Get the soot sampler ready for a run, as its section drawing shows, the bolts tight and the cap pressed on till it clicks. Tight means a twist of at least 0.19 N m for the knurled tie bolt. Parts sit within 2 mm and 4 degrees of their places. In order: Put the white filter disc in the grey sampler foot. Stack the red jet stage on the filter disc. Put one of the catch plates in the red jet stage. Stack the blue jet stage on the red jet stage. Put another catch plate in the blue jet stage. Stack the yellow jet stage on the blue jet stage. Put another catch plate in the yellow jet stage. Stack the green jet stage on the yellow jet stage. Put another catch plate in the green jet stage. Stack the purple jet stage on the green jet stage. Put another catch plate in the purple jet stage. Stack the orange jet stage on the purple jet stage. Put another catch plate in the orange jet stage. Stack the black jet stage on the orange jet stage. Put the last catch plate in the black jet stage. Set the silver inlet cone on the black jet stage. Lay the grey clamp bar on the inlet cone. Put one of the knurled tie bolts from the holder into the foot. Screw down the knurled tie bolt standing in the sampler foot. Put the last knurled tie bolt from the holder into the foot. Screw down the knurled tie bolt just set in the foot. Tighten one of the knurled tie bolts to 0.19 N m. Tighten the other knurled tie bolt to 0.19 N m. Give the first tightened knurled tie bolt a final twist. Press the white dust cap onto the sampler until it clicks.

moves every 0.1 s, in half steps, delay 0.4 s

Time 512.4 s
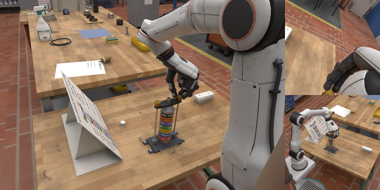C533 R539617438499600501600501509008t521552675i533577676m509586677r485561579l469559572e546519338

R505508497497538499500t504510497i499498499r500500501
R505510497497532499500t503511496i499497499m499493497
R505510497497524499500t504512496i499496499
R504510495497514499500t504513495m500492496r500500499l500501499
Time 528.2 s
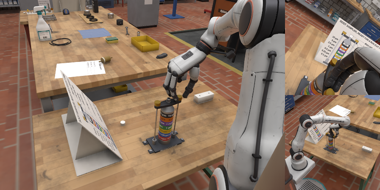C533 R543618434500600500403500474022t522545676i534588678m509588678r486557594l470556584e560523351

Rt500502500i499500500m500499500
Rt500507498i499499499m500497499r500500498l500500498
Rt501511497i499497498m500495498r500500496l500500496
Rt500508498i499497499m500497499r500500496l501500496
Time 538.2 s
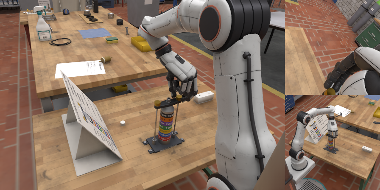C533 R541619438499600499590500457018t522545676i534583678m509587678r486557593l470555585e542525353

Ri498492497m499489496r500501496l500501497
Rr500501496l500501497
R501498497500506500500r500501496l500501497
R501498497500514500500
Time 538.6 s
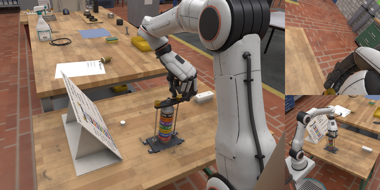C533 R541619438499600499590500457015t522547676i534582678m509586678r486557588l470557579e542525353

R501500497500520500500r500501497l500501497
R503500496500526500500
R503498496500528500500t502519494i498492497m500489495r499502498
R501498497500528500500t502523493i498491497m500488495
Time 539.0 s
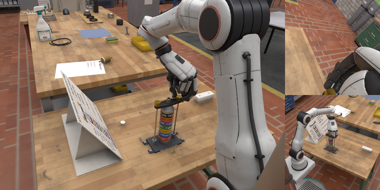C533 R541619438500600499589500455015t521547676i534581677m508586678r486558583l470558575e542525354

R503498496500528500500t502525491i498489496m500486494r499502499
R503498496500528500500t502526491
R501500497500528500500
R502498499501526502500
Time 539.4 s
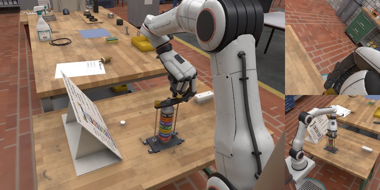C533 R541619438500600500580500440014t522547676i534581677m508585678r486559580l469559572e542527358

R504498498501526502500
R504498498500528500500t502522492i498491497m500487494r500501499
R504498498500528500500t502525491i498490497m499486494
R504498498500526500500t502526490i497489496m499485493
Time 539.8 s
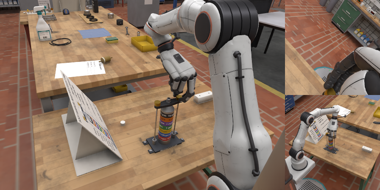C533 R542619438500600500565500424014t522548676i534581677m509585678r486560580l469559572e543530362

R504498498500520500500
R501498497500514500500
R501498497501508502500t502522493i498491497m500487495
Rt501518495i499494498m500489496l500501500
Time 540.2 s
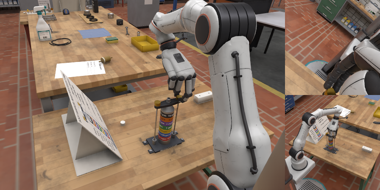C533 R542619438500600500548500413014t522548676i534581677m509586678r486561579l469559572e544531365

Rt502521493i499492497m500488494
Rt502524492i498491497m500487494
Rt501515495i499495498m500491496
Rt500504499i499499499m500497499
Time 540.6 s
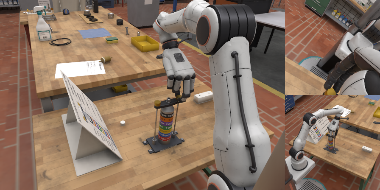C533 R542619438500600500538500407014t521548676i533581677m508586678r486561579l469559572e545532367

Rt500499500i500501500m500501500
Rt500498500i500501500m500501500
Rt500498500i500502500m500502500
Rt500498500i500502500m500502500
Rt500494500i500509500m500506500r500499502l500499502
Rt500495500i500510500m500506500r500498506l501496504
Rt500497500m500503500r500495507l502495506
Ri500502501r500498508l501498505
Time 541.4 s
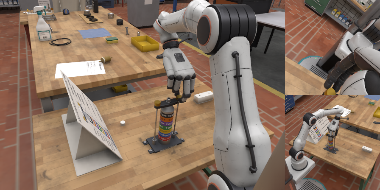C533 R542619438499600500538500407020t521545676i534583678m509588678r486561579l469560572e545532366

Rl501499504
Ri500499500r500500506
Rr500500503l500500502
Rr500500503l500500502
